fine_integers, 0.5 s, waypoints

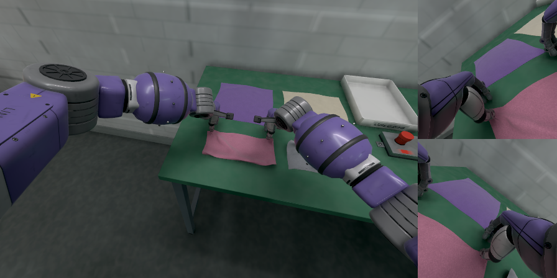R 637 -102 25, 3 0 -100, 100 1 3, 21, tips 15 29 124, 24 65 125, 6 65 126, -10 40 66. L 633 105 23, 3 0 -100, -100 0 -3, 21, tips 15 -29 124, 24 -65 125, 6 -65 125, -10 -40 66. Base. Head 12 50. Camera 140 16 539, 63 13 -77, 21 -98 0
63734,-10161,2492,21976,22102,323,2067,1482,2894,12415,2405,6455,12507,611,6466,12560,-977,4025,6583,63349,10491,2339,-22131,22040,-336,2057,1488,-2916,12434,2362,-6458,12529,599,-6489,12527,-993,-4010,6622,0,0,0,2092,8737

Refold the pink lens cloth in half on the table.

64753,-10149,5092,21981,22100,347,2062,1516,2820,12410,2407,6448,12509,618,6436,12583,-982,4058,6535,64564,10545,4939,-22078,21989,-410,2030,1495,-2936,12434,2363,-6463,12470,601,-6481,12529,-995,-4010,6632,2,-5,0,1995,8665
